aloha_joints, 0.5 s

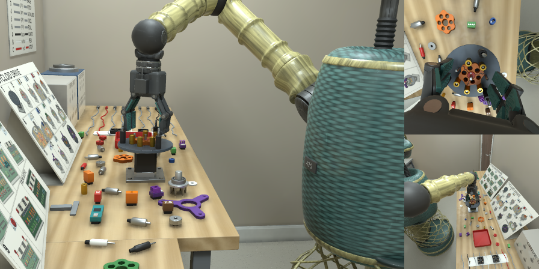R joints 143 44 47 123 -60 -71 -2, 584 -178 133, 1 0 -100, -89 46 -1, 83. Torso joints 449. Camera 667 894 375, -21 -95 -23, -98 20 5
[2.505, 0.762, 0.822, 2.153, -1.043, -1.246, -0.035, 0.74, 0.449]

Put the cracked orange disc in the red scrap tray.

[2.498, 0.761, 0.812, 2.161, -1.058, -1.229, -0.028, 0.74, 0.449]
